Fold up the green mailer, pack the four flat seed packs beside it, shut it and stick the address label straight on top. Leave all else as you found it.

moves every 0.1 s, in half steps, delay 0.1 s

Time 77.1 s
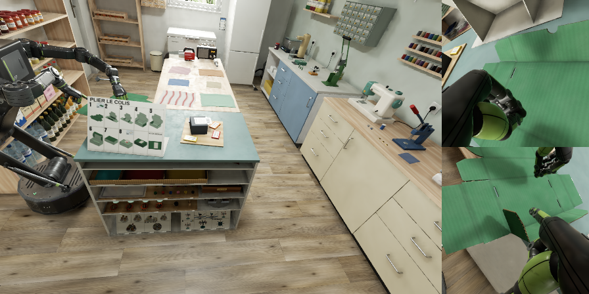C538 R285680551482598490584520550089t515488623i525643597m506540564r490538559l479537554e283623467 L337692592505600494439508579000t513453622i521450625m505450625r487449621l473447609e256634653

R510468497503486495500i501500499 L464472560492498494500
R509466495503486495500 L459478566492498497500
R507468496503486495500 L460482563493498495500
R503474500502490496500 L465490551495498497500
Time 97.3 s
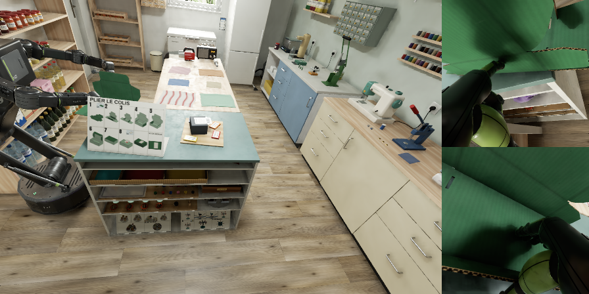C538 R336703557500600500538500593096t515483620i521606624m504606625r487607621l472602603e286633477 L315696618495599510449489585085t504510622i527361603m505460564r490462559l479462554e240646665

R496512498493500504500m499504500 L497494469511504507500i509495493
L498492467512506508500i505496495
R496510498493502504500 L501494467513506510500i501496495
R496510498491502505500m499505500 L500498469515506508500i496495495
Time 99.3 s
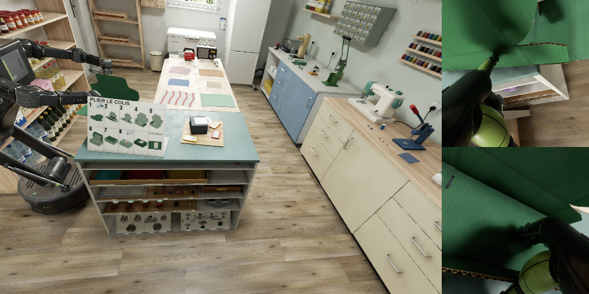C538 R336703557499600498538502592096t514484620i521606624m504606625r487607621l472604602e286632478 L308695622487596523452473584090t504510622i523350588m505460564r490462559l479462554e240643667

L470516526497500500500i498509511
L467512523i505507508
Rm498504501 L463508518502500499500i508500501
L458504512
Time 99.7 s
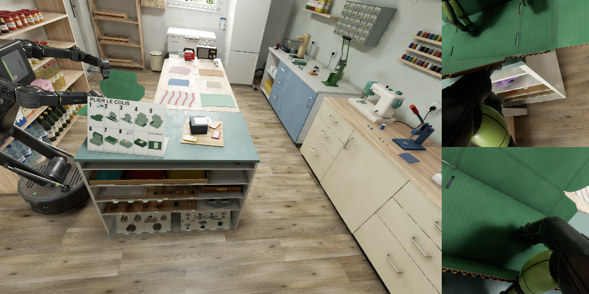C538 R336703558499600498538502592096t514484620i521606624m504606625r487607621l472604602e286632478 L301698627488597523452474584086t504510622i524359599m505460564r490462559l479462554e232643672

L454504508500500497500i502498498
L452504502500498497500i501499499
Rt501500500 L451502498
Rm499505499 L456500495502500499500
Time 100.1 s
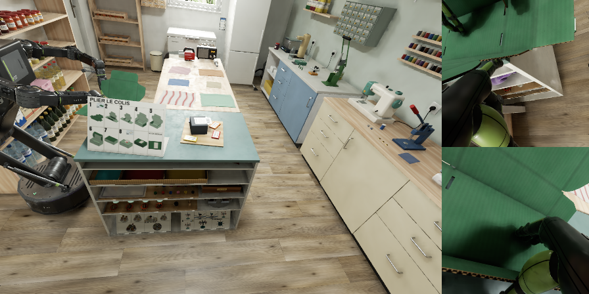C538 R336702558499600498538502592096t514484620i521606624m504606626r487607621l472604602e286632478 L291699628490597523451475583087t504510622i527357597m505460564r490462559l479462554e223643677

L465500493
L478500495
hold
L499498498
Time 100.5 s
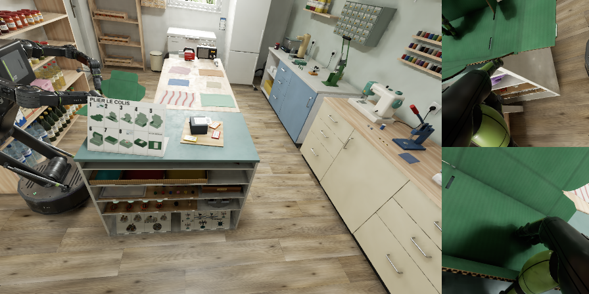C538 R336703557499600498538502592096t515484620i521606624m504606625r487607621l472604602e286632478 L286699627490597524451475583087t504510622i527357597m505460564r490462559l479462554e220642679

hold
hold
hold
L496498495503496497500i500500499
L491496489506492492500
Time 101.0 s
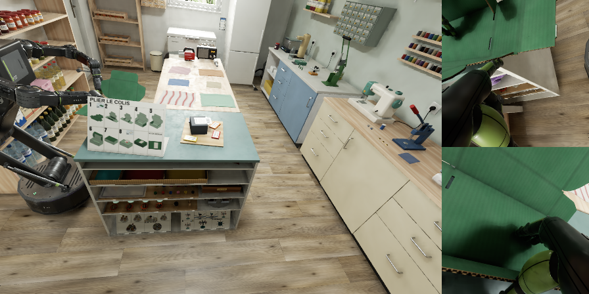C538 R336703557499600498538502592096t515484620i521606624m504606625r487607621l472604602e286632478 L286699627490597524451474583087t504510622i527357597m505460564r490462559l479462554e220642679

Rm498505500 L484494482508486488500i500499499
L482492476511484485500i500498499
Rt500501500 L482490473511482485500i500499500
L484488472511480485500i501500500
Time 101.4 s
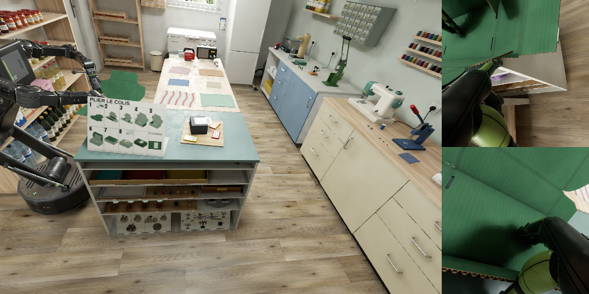C538 R336703558499600498538502592096t515483620i521606624m504606625r487607621l472604602e286632478 L283698623497595530440474575088t504510622i526356596m505460564r490462559l479462554e218642680

L485488470511480485500i502499498
L487488466511482485500i503496495
R496512498494500502500 L489488465511482485500i503496495
L491488465512480487500i502496495
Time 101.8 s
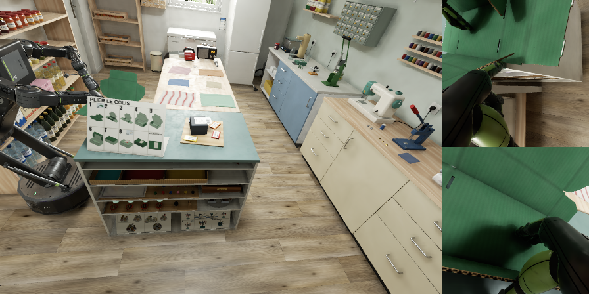C538 R336703557499600498538502592096t515484620i521606624m504606625r487607621l472604602e286632478 L280696617502592538426475563087t504510622i527356597m505460564r490462559l479462554e222645677

L494488463512480487500i501496495
L499488459512480487500i500496495e557520459
L509488461512480487500i498496495
L519488463514480488500i497496494
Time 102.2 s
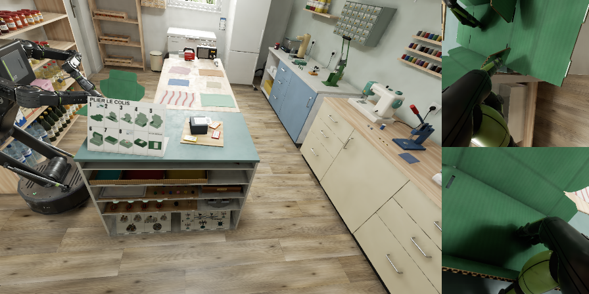C538 R336703557499600497538503592096t515485620i521606624m504607625r487607621l472604602e286632478 L280693609504588547415479548089t504510622i528354593m505460564r490462559l479462554e234650668

L525492465515480490500i497497494
L530494467515480490500i498497494
L532496476515480490500
L534498484513480491500i502497494
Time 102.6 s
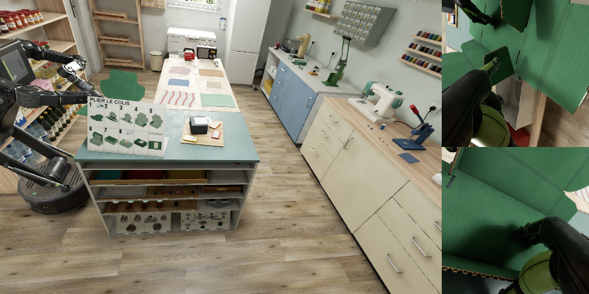C538 R336703557499600497538503592096t515485620i521606624m504607625r487607621l472604602e286632478 L285692602503582557407481532089t504510622i525352591m505460564r490462559l479462554e247654655

Rm499503501 L530502492510484494500i504497495
L523504499507488496500i506497495
L513502502504494499500i505497495
Li503499498
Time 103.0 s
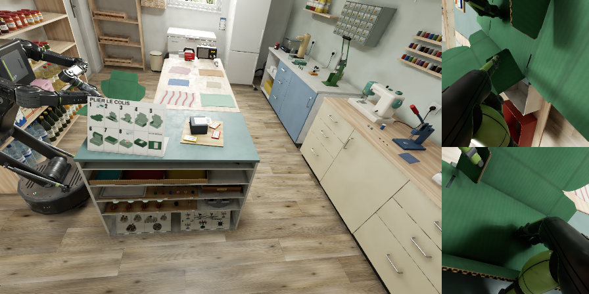C538 R336702557500600498538502592096t515485620i521606624m504607626r487607621l472604602e286632478 L291692601499578563403483520090t504510622i530350587m505460564r490462559l479462554e251655649

Rm499502500 Li498502504
L498500501i494506509
Li490508511
Li491509511
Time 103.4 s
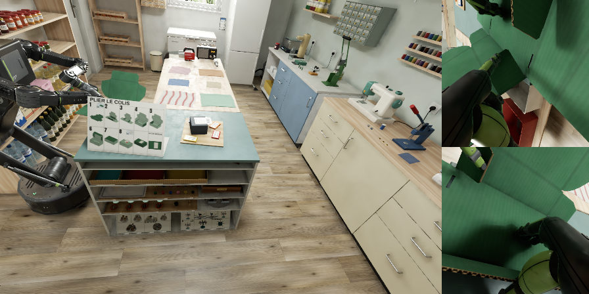C538 R336703557500600498538502592096t515485620i521606624m504607625r487607621l472604602e286632478 L292692601500578563404483520090t504510622i527351590m505460564r490462559l479462554e251655649

Li495509511
Rm499501500 Li503510511
Li509508508
L491498502500502500500i510502502
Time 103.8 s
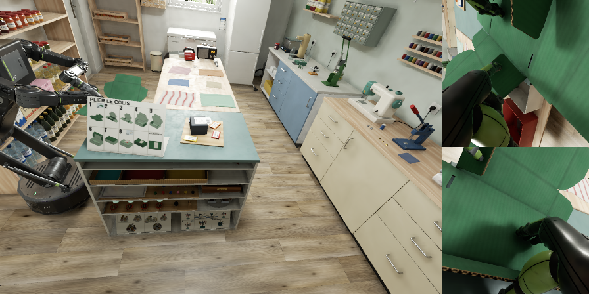C538 R336703557500600498538502592096t515485620i521606624m504607625r487607621l472604602e286632478 L292692601499578563404483520084t504510622i522362602m505460564r490462559l479462554e251655649

Rm499501501 L480494504497504500500i511495494
L467492510495508497500i507492491
Rm499500501 L456494516494510492500i501492490
L454500521493508485500i493492490
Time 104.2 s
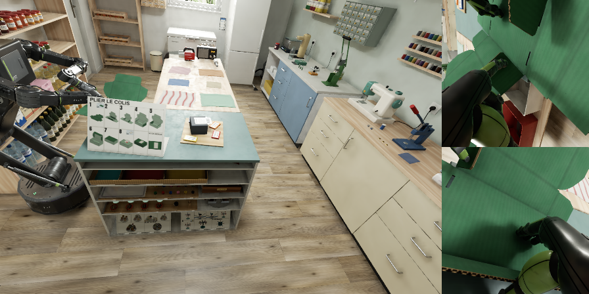C538 R336703557499600498538502592096t515484620i521606624m504607625r487607621l472604602e286632478 L287691602504579561404486525087t504510622i535358597m505460564r490462559l479462554e246655655

L457504521492506478500i493498498
L467508517493504480500i495502503e460502537
L476510512494504484500i498504505
Rm499500501 L487506506497502490500
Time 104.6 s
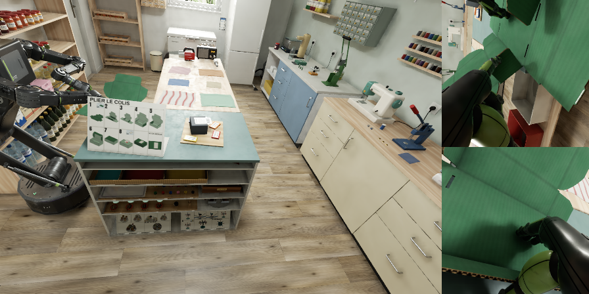C538 R336703557500600497538503592096t515484620i521606624m504607625r487607621l472604602e286632478 L279693606518581556405501530088t504510622i527355595m505460564r490462559l479462554e237656663

hold
Rm499500501
hold
Lt507499502i498506507m500501507r500502506l501502504
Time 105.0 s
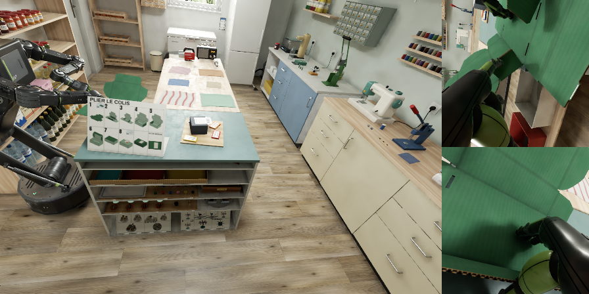C538 R336703558500600498538502592096t515484620i521606624m504607625r487607621l472604602e286632478 L278693606521581555405504530087t504510622i527357596m505460564r490462559l479462554e236656663

R496510498t501500500m499499501 L500496500496498498500t511489502i494527521m500485546r499491543l502503530
R494508500 L503494497490496495500i495527520m499447560r498444561l498480551
R494504500 L506490492485492492500t505495501i497524516l493442544
R496500498 L507486489480490488500t501498500i499514509l492441520
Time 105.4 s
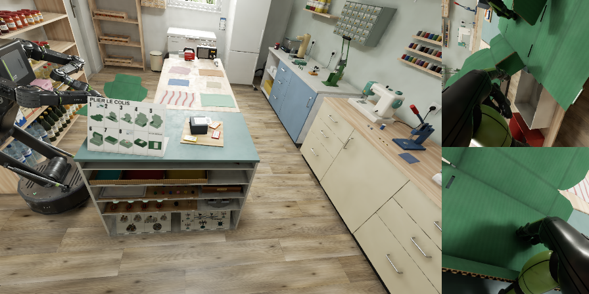C538 R336702558499600497538503592096t515484620i521606624m504607625r487607621l472604602e286632478 L279692605522584550404509527084t515500625i521384618m505418624r488420621l477442607e236657664

R496498498 L507486489476488487500i500512507
R496494498 L506486492473488487500i500515504
R496492498t500502502 L503486492474488488500i500513502m500499500
R497492500498500501500t500503503m500499500 L503486492476488487500i500507501e490504506
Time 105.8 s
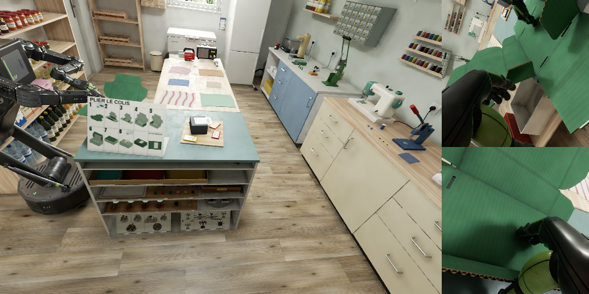C538 R336702557498600495538505592096t515485621i521606624m503606626r487607621l472604602e287631478 L281690603526590535404523514079t515499625i521403625m504407625r488407621l472406607e232659665

R497492500m501500499 L503488492476488487500i500504500
Rt500501501 L502492493476488487500
R499494498 L502492493474488485500
L502492496474488485500
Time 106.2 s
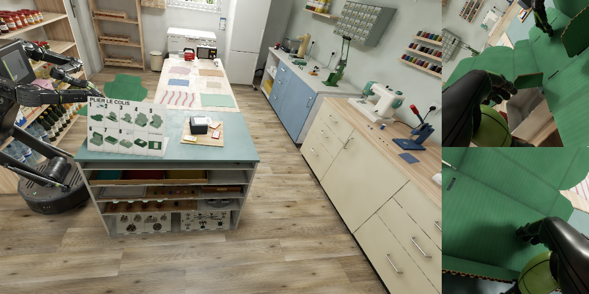C538 R336701557498600495538505592096t515488623i521606624m504606625r487607621l472604602e287630478 L282688601533592521406534500077t515499625i521407626m504407625r488407621l472406607e229661666

R497498500500498500500 L502492496476488487500
R496498501 L500494497476488487500
R494498502502498499500 L500496497476488487500e481508506
R493498501502498499500 L500496497476488487500
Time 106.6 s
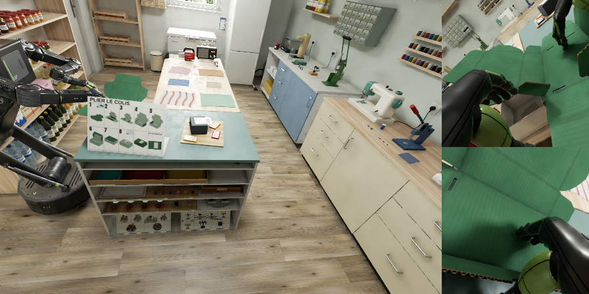C538 R336701558498600495537505593096t515488623i521606624m504606625r487607621l472604602e287631479 L283687600540591508410541486077t515499625i521407626m504407625r488407621l472406607e225663667

R494498500500496500500 L499496498474488485500
R494498500 L499496498474486485500
R491498502502498499500 L499498498476488487500
R491498502502498499500 L497498500476488487500
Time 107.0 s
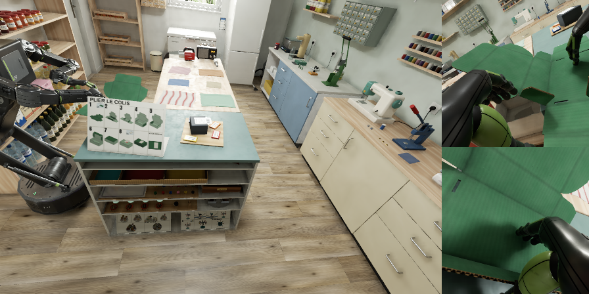C538 R334701558498600496535505594096t515488623i521606624m504606625r487607621l472604602e286631478 L284686599551586494418546467077t515499625i521407626m504407625r488407621l472406607e219666668

R491498502 L497498503476488487500
R491498502500498500500 L497500500476488487500e480506501
R493498504 L497500500474488488500
R491498505502498499500 L497500500474488488500
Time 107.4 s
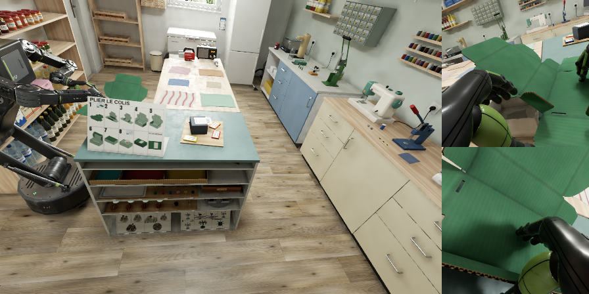C538 R333701559499600496534504594096t515487623i521606624m504606625r487607621l472604602e286631478 L284686599560578483426546451077t515499625i521407626m504407625r488407621l472406607e214668668

R490500503502496499500 L496500501474488485500
R491498502 L494500500474488485500
R491496502501498502500 L497500500476488487500
R491496502 L497500500476488487500
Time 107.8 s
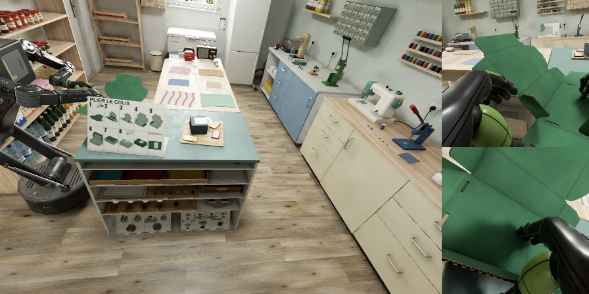C538 R331701560499600497531503595096t515487623i521606624m504606625r487607621l472604602e286631477 L284686598570567474436542436077t515499625i521407626m504407625r488407621l472406607e209672667

R491498502500498500500 L495502504472490489500e487508500
R490500503 L495506510471492493500
R490498503500498500500 L492512518471494496500
R491496505502496499500 L488516526471496496500
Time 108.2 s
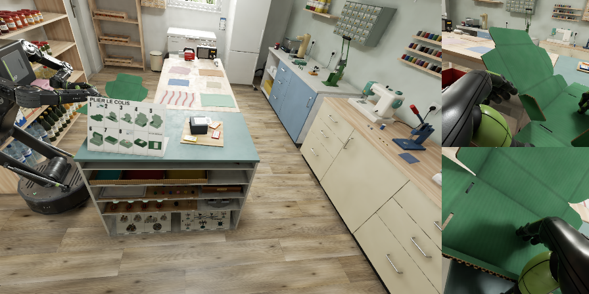C538 R330701560498600497530503595096t515487623i521606624m504606625r487607621l472604602e286631477 L284687600575557467442532425077t515499625i521407626m504407625r488407621l472406607e206673667

R493498504 L488522532471498496500
R493498504500498500500 L487526534471496496500
R493498504500498500500 L487528534471496496500
R495498504 L489530533469496495500
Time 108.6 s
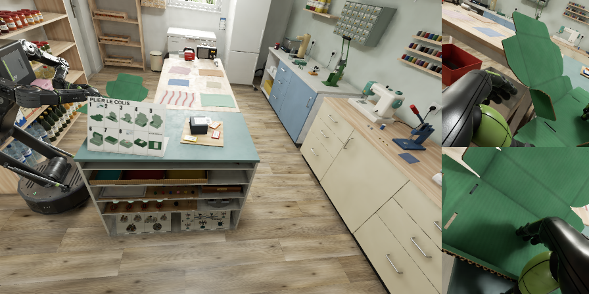C538 R329701562499600497528503596096t515487623i521606624m504606625r487607621l472604602e286631477 L281692607578546457445516418077t515499625i521407626m504407625r488407621l472406607e197667672

R495500504 L492528525472496495500
R495500504 L496524514476498497500e461506494
R494502502 L499522508477498498500e430532473
R496502501 L498528510477500498500e403550451
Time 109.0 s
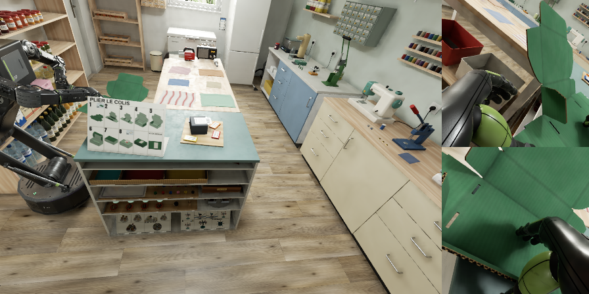C538 R328701563499600497528503596096t515487623i521606624m504606625r487607621l472604602e286631478 L281698611580535450447500415077t515499625i521407626m504407625r488407621l472406607e189665674

R496502501t500501500 L498534513475500498500e393558431
R496502501 L499540514473500499500e402560413
R496504501 L500546513472498501500e420556403
R499506498 L505550503469498498500
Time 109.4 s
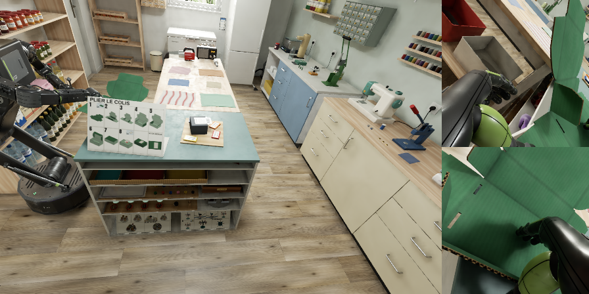C538 R327702563499600497528503596096t515488623i521606624m504606625r487607621l472604602e286632478 L281707614580522444447481417077t515499625i521407626m504407625r488407621l472406607e164679655

R499506498 L511548485471498493500
R499506498 L517542467472498492500e478562361
R499508498 L524528451475498490500
R499510498 L528514450481498490500e514540378
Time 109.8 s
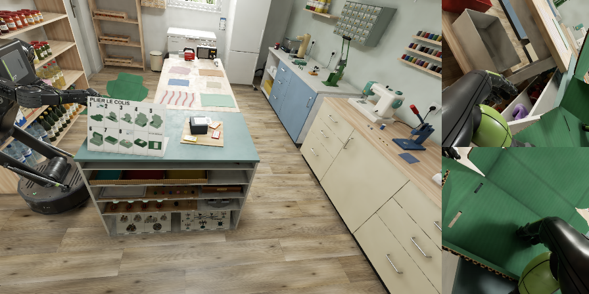C538 R327702563499600498528502596096t515487622i521606624m504606625r487607621l472604602e286633479 L284716608581504442446467423077t516499625i521407625m504407625r488407621l472406607e159692626

L527504458489500491500
R500512500 L519498473494500492500
Rt500502500m500500501
R499510498
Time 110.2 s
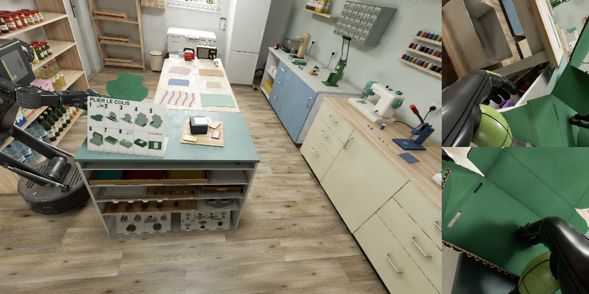C538 R328703563500600499528501596096t515488623i521606624m505606625r487607621l472604602e286633478 L288716602581496442444465425078t516500624i521407626m504407625r488407621l472406607e162696612

Rt500502500 Lt498499500
Rt500502500m499501501
Rt500502500 Lt497499500
Rt500502500
hold
Rt500498501
Rt500497500 Lt497498500
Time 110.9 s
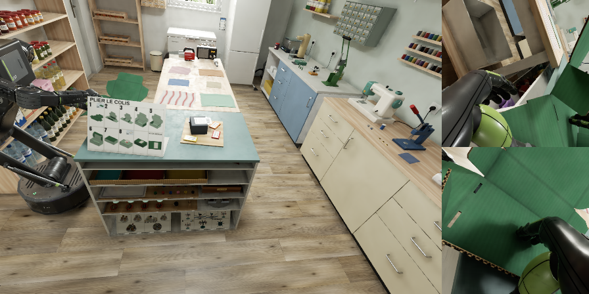C538 R328703563500600500528500596096t515492623i521606624m504606625r487607621l472604602e286633478 L288716602581496442444465425078t516500624i521407625m504407625r488407621l472406607e162696613

Rt500497500m499502501
Lt496498500
Rm498502501
hold
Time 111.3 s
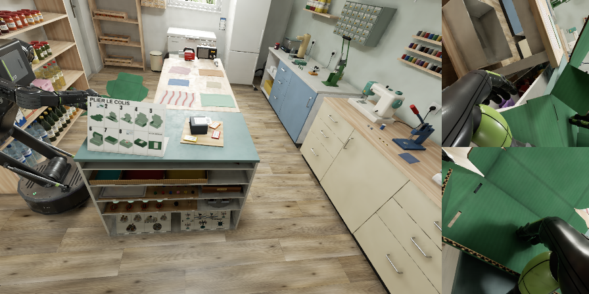C538 R328703563500600500528500596096t515487623i521606624m504606625r487607621l472604602e286633478 L288716602581496442444465425078t516500624i521407626m504407625r488407621l472406607e162696613

Rt501501500
L502498512503500500500
Rt501501500 L503496521t497499499
L503498537503502503500
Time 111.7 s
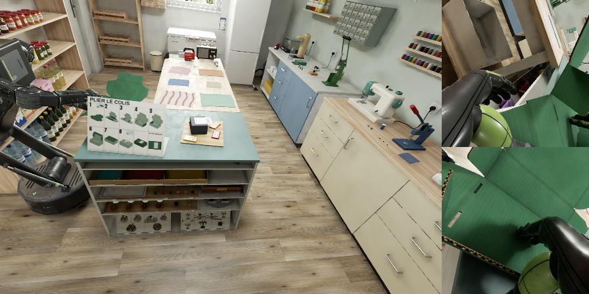C538 R327703563500600500528500596096t516488623i521606624m504606626r487607621l472604602e286633478 L288715603581497441444466424078t514500624i521407626m504407625r488407621l472406607e162695615

Rt500499500 L500500550504504505500t498497500
L499500554503504503500
L501502554501504502500t499497500
Rm498503500 L503506547501504502500
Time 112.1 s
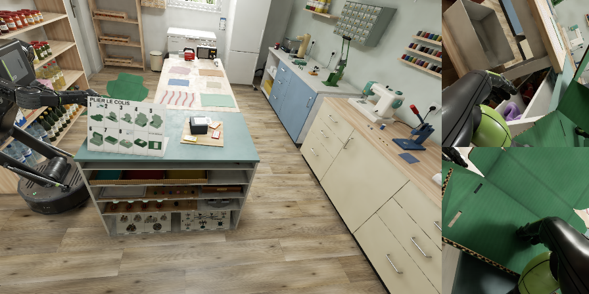C538 R327703563500600500528500596096t515487623i521606624m504606626r487607621l472604602e286633478 L288715613580500439443466425078t514500624i521407626m504407625r488407621l472406607e163693630

L504512536500504500500
Rt499501501 L506528519500506500500t499498501
Rm499502500 L508538501500506500500t501500501e518508493
L507532481500504500500t502501501
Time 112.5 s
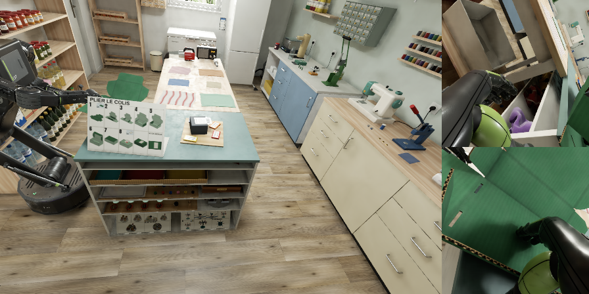C538 R327703563500600500528500596096t515487623i521606624m504607626r487607621l472604602e286633478 L289719620577500437440466427076t513498624i521407625m504407625r488407621l472406607e165692632

L506520464498502501500t502502500
L503504463497500503500
Rt501501501 L501492473495500504500
Rm499501500 L498492486
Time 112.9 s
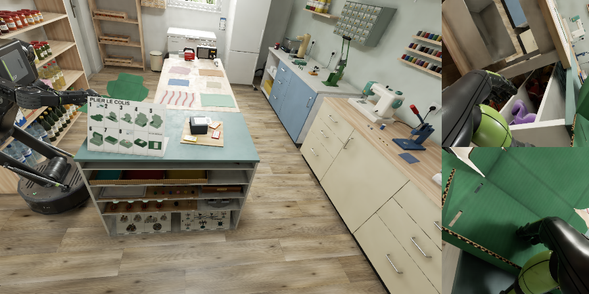C538 R328703563500600500528500596096t514488623i521606624m504607625r487607621l472604602e286633478 L290723613576500435440464429078t515500625i521407625m504407625r488407621l472406607e167694628

hold
Rt500499500
hold
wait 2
L503498500
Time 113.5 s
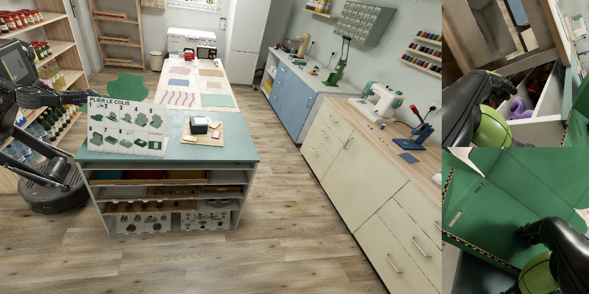C538 R328703563500600499528501596096t515488623i521606624m504607625r487607621l472604602e286633478 L290723612576500435440463429078t515500624i521407625m504407625r488407621l472406607e167694628

hold
L501500502
hold
Rm500500501
hold
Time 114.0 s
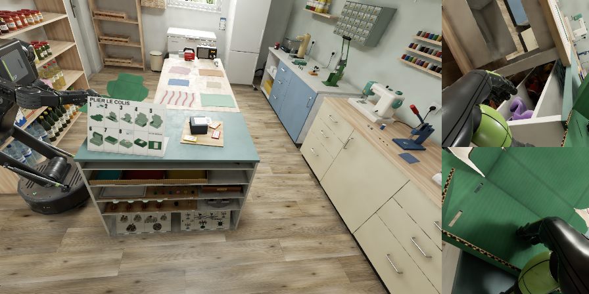C538 R328703563500600499528501596096t515488623i521606624m504607625r487607621l472604602e286633478 L290723612576500435440463429078t515500624i521407626m504407625r488407621l472406607e167694629

L499492498
L499480498497500503500
L496466498497500505500
L496452498494500505500
